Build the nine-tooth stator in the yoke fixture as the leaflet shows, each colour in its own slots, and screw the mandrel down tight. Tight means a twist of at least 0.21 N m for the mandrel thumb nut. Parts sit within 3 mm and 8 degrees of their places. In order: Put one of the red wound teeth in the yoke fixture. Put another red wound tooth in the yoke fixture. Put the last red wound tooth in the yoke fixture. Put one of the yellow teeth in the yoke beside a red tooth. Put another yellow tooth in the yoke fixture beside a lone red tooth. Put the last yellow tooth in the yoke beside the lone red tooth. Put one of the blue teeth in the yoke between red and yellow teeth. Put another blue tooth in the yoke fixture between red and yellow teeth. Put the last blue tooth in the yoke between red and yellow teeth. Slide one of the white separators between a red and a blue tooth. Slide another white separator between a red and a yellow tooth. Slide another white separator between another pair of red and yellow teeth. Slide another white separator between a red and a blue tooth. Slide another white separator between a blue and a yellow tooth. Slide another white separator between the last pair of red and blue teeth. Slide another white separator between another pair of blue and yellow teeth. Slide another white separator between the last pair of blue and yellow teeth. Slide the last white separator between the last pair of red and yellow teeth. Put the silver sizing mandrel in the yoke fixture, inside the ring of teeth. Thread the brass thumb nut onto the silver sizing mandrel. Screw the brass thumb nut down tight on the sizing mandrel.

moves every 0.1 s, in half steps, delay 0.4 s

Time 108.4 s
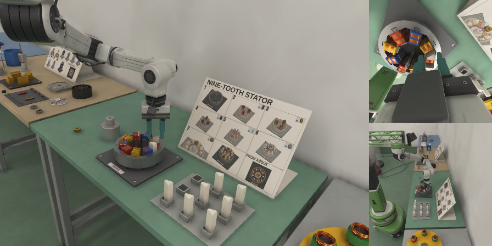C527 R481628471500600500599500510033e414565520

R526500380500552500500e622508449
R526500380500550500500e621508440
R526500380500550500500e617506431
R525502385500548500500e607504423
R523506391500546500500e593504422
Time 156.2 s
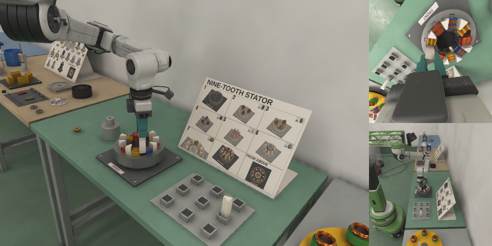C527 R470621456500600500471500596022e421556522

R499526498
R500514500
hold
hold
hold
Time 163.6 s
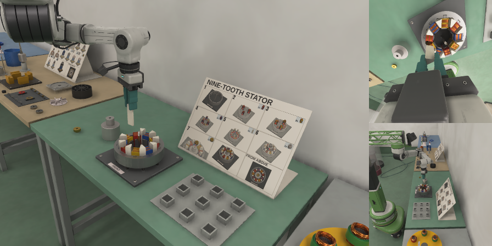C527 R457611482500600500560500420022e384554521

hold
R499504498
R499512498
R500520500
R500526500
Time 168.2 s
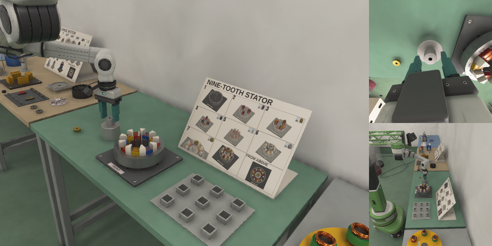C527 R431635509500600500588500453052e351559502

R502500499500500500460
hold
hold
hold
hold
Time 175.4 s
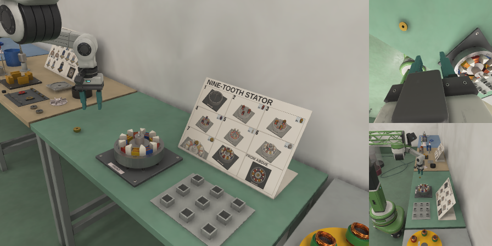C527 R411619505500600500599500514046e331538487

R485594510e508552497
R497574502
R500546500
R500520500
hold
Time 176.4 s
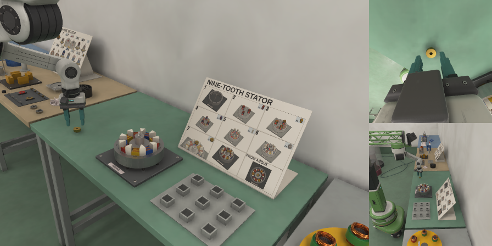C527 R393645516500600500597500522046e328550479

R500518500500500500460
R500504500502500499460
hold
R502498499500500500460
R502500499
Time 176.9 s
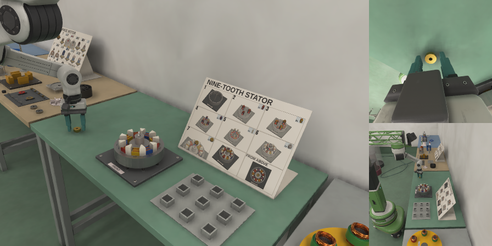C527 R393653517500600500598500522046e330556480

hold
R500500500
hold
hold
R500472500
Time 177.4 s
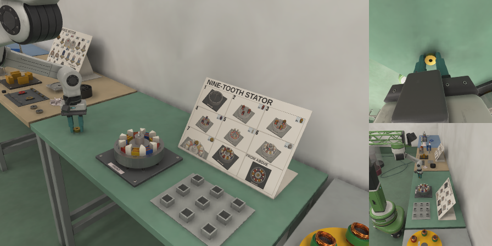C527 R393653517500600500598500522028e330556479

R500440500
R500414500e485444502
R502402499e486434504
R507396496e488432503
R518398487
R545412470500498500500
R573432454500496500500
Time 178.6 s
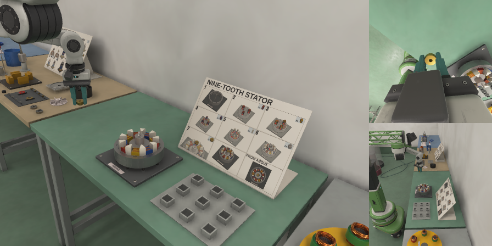C527 R408617508500600501597500525028e330537487

R616500425499494498500e637564582
R614498426500492500500e655562573
R614500426500492500500e664560557
R609504429499494498500e660556536
R599508435499496498500e645550517
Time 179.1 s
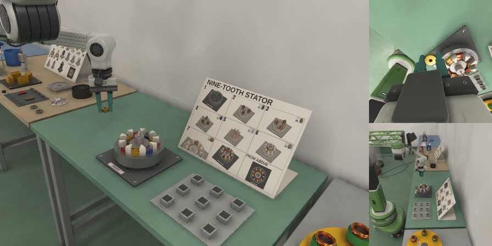C527 R438616488500600500595500530028e359551511

R570520454502496499500e604538503
R540530473
R514522489
R503508498
hold
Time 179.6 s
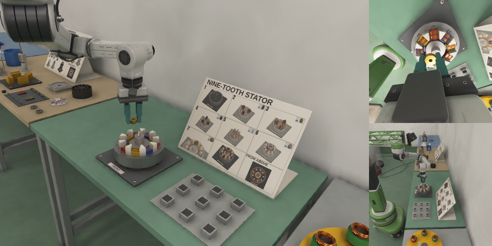C527 R465619471500600500594500535028e397565520

hold
R500502500
R500506500
R500510500
R500510500
R500512500
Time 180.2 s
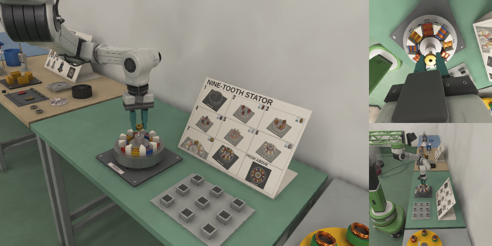C527 R466622470500600500594500535028e399567519

R500512500
R500512500
R498512501
R500508500
R500502500
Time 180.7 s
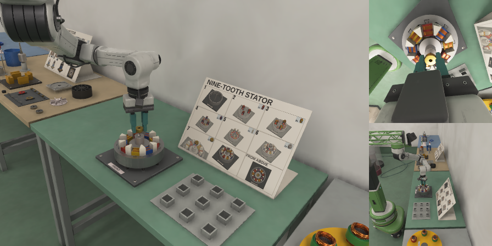C527 R466625470500600500594500535028e399568518

hold
hold
R500500500
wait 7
R500500500500546500505
R500502500500592500500
R500502500500614500500e528432530
R500502500500616500500
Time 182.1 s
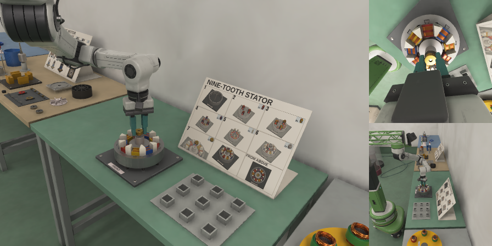C527 R466626470500600500594500535028e398569518

R500502500500616500500
R500502500501616502500e535440518
R500502500501616502500
R500502500500614500500e537442510
R500502500500614500500
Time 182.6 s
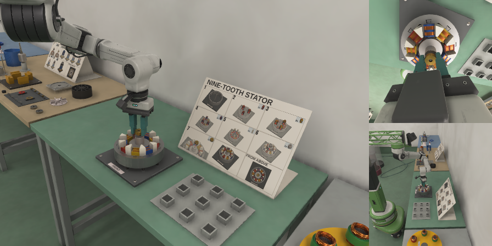C527 R466626470500600500583500444028e404554524

R500502500500616500500e536444505
R502502499500616500500
R502502499502616499500
R502502499500614500500e541448498
R502502499500614500500
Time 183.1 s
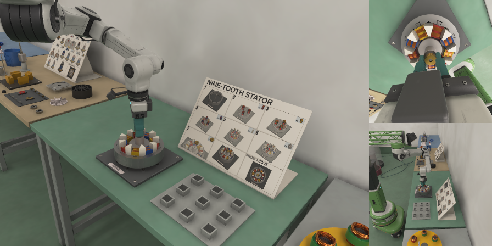C527 R466626470500600500503500400028e413539527

R502502499500616500500
R502502499500616500500e538454493
R502502499499616498500
R502502499499616498500e537454488
R502502499500616500500
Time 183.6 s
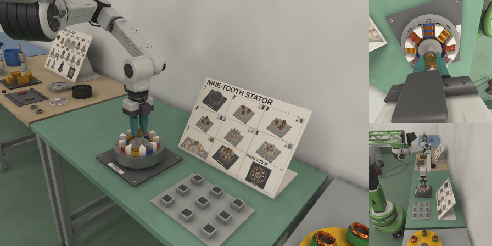C527 R466627470500600500410500457028e423525526

R500502500502614499500
R500502500502614499500
R500502500500616500500e541460479
R500502500500614500500
R500502500500606500515e522486486
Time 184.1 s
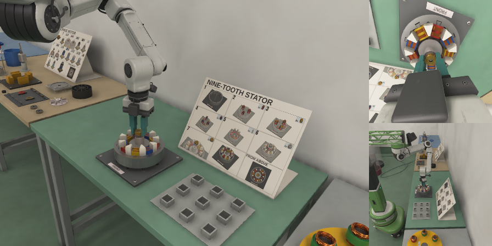C527 R466627470499600500412500548028e433514523

R500502500500570500508e502504499
R500502500500528500500
hold
hold
hold
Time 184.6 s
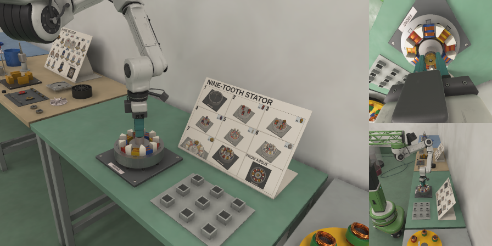C527 R466627470500600500492500600028e439507520

hold
hold
R499500498500450500500e457540525
R499498498500402500500
R500500500500380500500
R502500499500380500500
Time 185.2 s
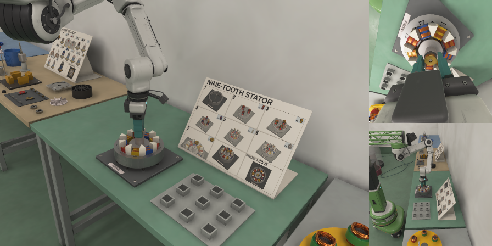C527 R466627470500600500498500600036e439508520

R500500500500378500500
R500498500502378499500
R500500500502378499500e463548509
R500500500500380500500
R500500500500380500500
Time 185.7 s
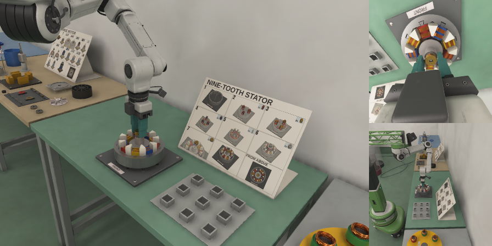C527 R466627470500600500420500561036e425522526

R500500500500378500500e464556499
R499500498500378500500
R499500498500378500500e468556494
R500500500500378500500
R500500500500380500500
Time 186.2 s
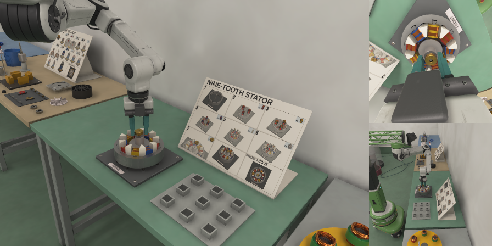C527 R466627470500600500416500446036e415536527

R500500500500380500500e470558486
R500500500500380500500
R500500500500382500500
R499500498500386500500e480552480
R499500498500386500500e484542482
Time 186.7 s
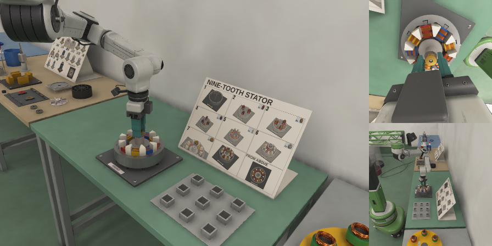C527 R466627470500600500500500400036e406552525

R500500500500382500500
R500500500500380500500e477564467
R502500499500380500500
R500500500500378500500
R499500498500382500488e483568454
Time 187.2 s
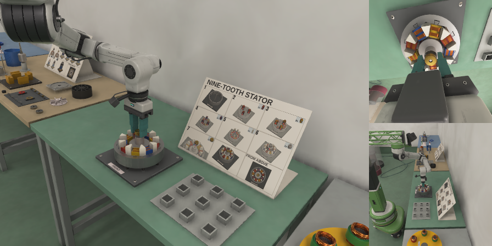C527 R466627470500600500588500452036e399566519

R499498498501418502500
R500500500501466502500
hold
R500500500
hold
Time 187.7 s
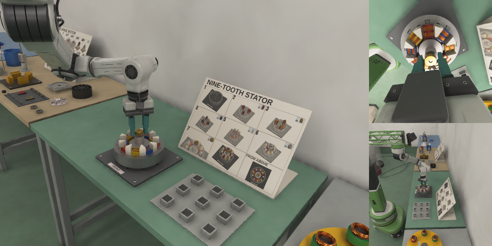C527 R466627470500600500584500554036e394583509

R500500500500500500495
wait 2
R500500500500550500500
R500500500500600500500e513438544
R500500500500622500500
R500500500502622499500e523426544
R501500502502624499500
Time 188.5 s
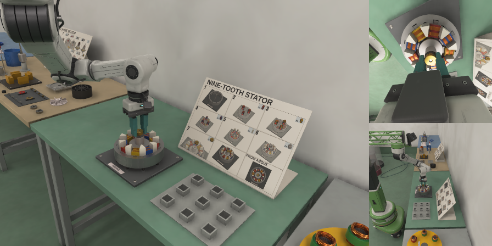C527 R466627470500600500582500557028e395582510

R501500502500624500500
R501500502500624500500e531428530
R501500502500622500500
R501500502500622500500e537430521
R503500501502624499500
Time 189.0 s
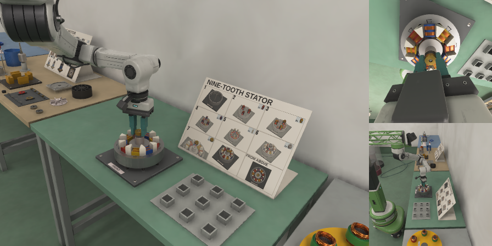C527 R466627470500600500588500453028e401563521

R502500499502624499500
R502500499500624500500e540436510
R502500499500624500500
R502500499500622500500
R502500499500622500500e537446503
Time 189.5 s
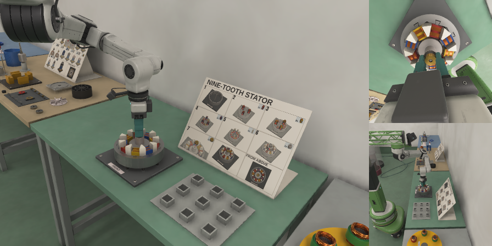C527 R466627470500600500496500400028e409546526

R502500499500622500500
R502500499499624498500e543444494
R502500499499624498500
R502500499500622500500
R502500499502622499500e542454488
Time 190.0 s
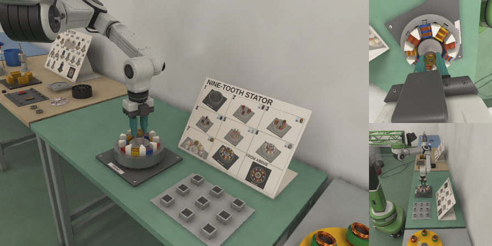C527 R466627470499600500408500460028e419531527

R500500500499622498500
R500500500500624500500e541454483
R500500500500624500500
R500500500500614500515e543460478
R500500500500572500508
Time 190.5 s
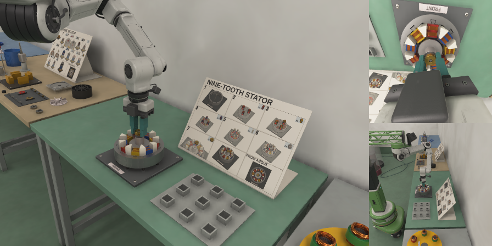C527 R466627470500600500424500565028e430517524

R500500500500528500500
hold
hold
hold
hold
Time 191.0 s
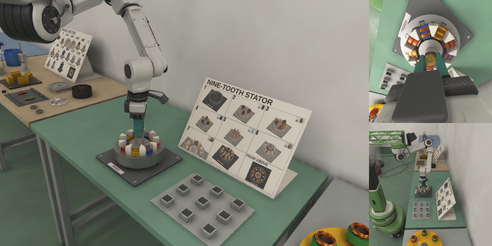C527 R466627470500600500502500600029e438509521

hold
R499500498500450500500e459542521
R499500498500400500500
R498500501500378500500
R500498500502378499500
R500500500500378500500
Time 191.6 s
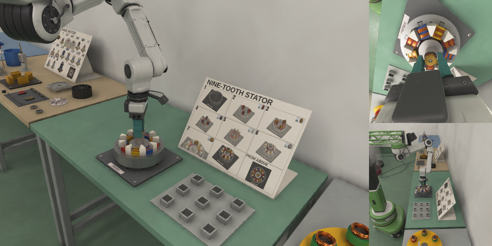C527 R466627470500600500490500599036e435512522

R500500500500378500500
R500500500500378500500e462548507
R500500500500378500500
R500500500500378500500
R500500500501378502500
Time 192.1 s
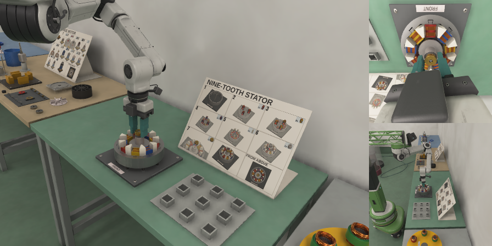C527 R466627470500600500406500534036e422527527

R499498498501378502500e469556496
R502500499500376500500
R500500500502378499500e468558490
R500500500500378500500
R499500498500378500500e469560484
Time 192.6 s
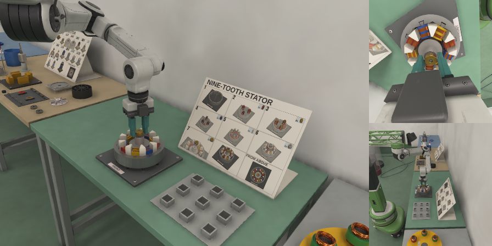C527 R466627470500600500428500431036e412541527

R500500500500378500500
R500500500500382500500
R500500500500386500500e481544481
R499500498500384500500
R500500500501380502500
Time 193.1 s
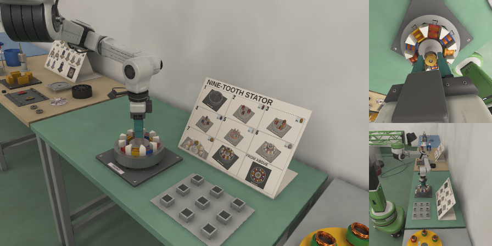C527 R466627470500600500531500405036e403558523

R500500500500378500500e478568462
R500500500500378500500
R499500498500378500500
R501500497500382500488e485568450
R500500500500418500500
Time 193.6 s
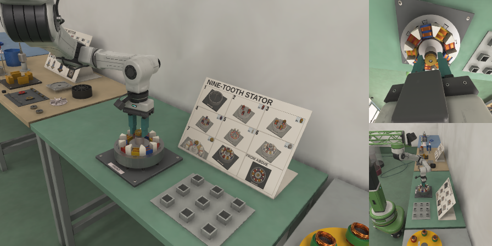C527 R466627470500600500598500483036e397573515

R500498500503466501500
R500498500503494501500
R502500499500500500500
R500500500
hold
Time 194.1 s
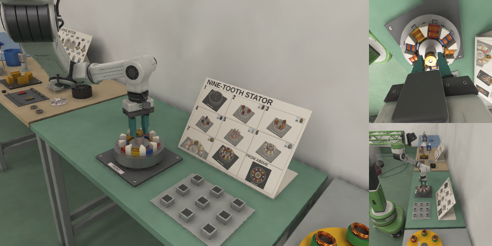C527 R466627470500600500580500560034e393587506

R500500500500500500494
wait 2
R500500500500550500500
R500500500500600500500e513438546
R500500500500622500500
R500500500500624500500
R501500502500624500500e526426545
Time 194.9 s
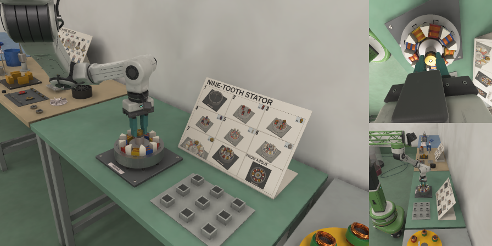C527 R466627470500600500582500557028e394585507

R501500502500622500500
R501500502502622499500e531426535
R501500502502624499500
R501500502500624500500
R503500501500622500500e534434521
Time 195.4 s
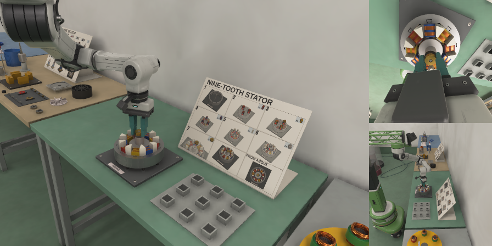C527 R466627470500600500588500453028e399566519

R502500499502622499500
R502500499502624499500
R502500499500624500500e540438510
R502500499500624500500
R502500499500624500500e541438505
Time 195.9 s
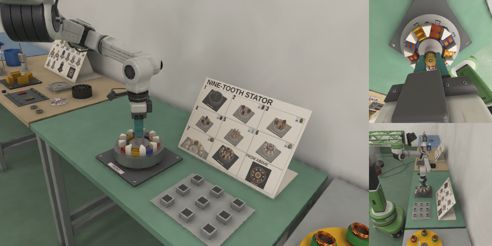C527 R466627470500600500497500400028e408548526

R502500499500622500500
R502500499500622500500
R502500499500624500500e543446494
R502500499500624500500
R502500499499622498500
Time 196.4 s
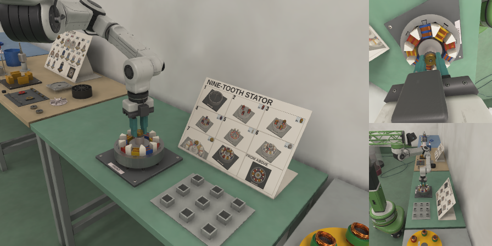C527 R466627470500600500408500460028e418533527

R499500498499622498500e541450486
R499500498500622500500
R499500498500622500500
R500500500500614500515
R500500500500574500508
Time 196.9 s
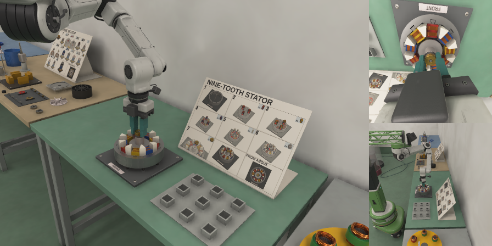C527 R466627470500600500432500573028e429519525

R500500500500528500500
hold
hold
hold
hold
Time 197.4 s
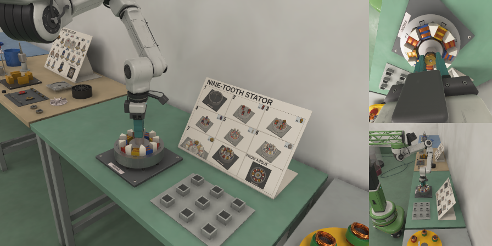C527 R466628470500600500502500600028e436511522

hold
R499500498500450500500e461538520
R500500500500402500500
R498500501500380500500
R502498499500378500500
R500500500500376500500
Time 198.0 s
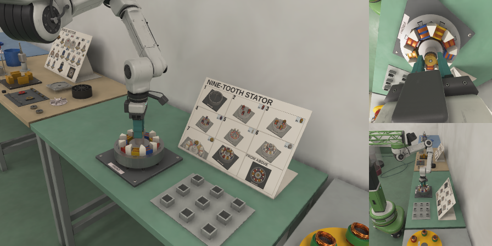C527 R466628470500600500489500599036e433514523

R500500500500378500500
R500500500500378500500e464548504
R500500500501378502500
R500500500501378502500
R499500498502378499500
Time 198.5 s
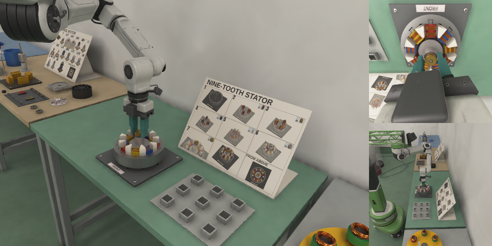C527 R466628470500600499406500534036e420529527

R499500498502378499500
R500500500500376500500e466558491
R500500500500376500500
R500500500500378500500
R499498498500378500500
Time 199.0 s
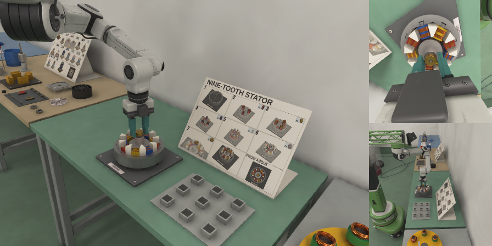C527 R466628470500600500428500431036e410544526

R500500500500378500500e473560479
R500500500500382500500e482544483
R500500500500386500500
R500500500500386500500e477556472
R501500497500382500500
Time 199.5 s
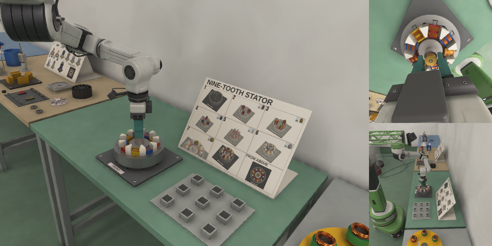C527 R466627470500600500531500405036e401561522

R500500500500378500500
R500500500500378500500e480570453
R500500500500378500500
R499500498500380500488
R499498498500418500500
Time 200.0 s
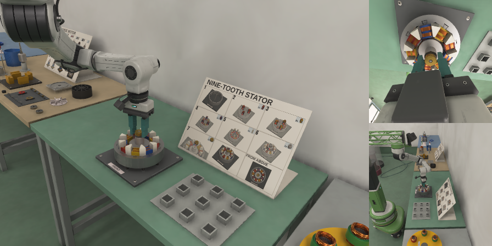C527 R466628470500600500598500482036e395577513

R500498500501466502500
hold
R502500499500500500500
hold
R502500499
